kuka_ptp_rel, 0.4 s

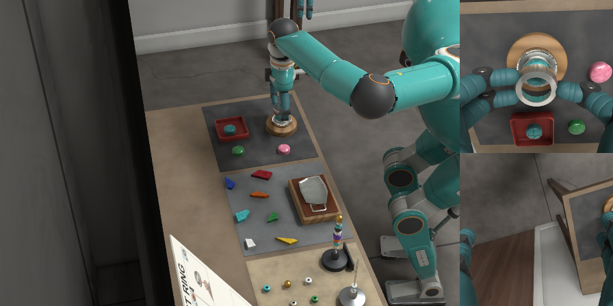R joints 139 43 -58 86 114 -116 -7, 439 -16 242, 0 0 -100, 0 100 0, 126, tips 0 -75 146, 12 74 147, -12 74 147. L joints 130 78 -87 108 -72 88 157, 494 216 56, -1 0 -100, -17 99 0, 32, tips 0 26 129, 12 -23 130, -12 -24 130. Torso joints 352. Camera 535 1715 1305, 4 -73 -68, -100 -4 -2

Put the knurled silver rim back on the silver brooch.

R: PTP_REL {A1 0.27, A2 -0.06, A3 0.05, A4 -0.17, A5 0.06, A6 -0.16, A7 0.04}
L: PTP_REL {A1 1.01, A2 0.48, A3 -2.29, A4 1.18, A5 -0.24, A6 -1.81, A7 1.40}
L: GRIP(17.8)
SET_torso({t1 -1.3})
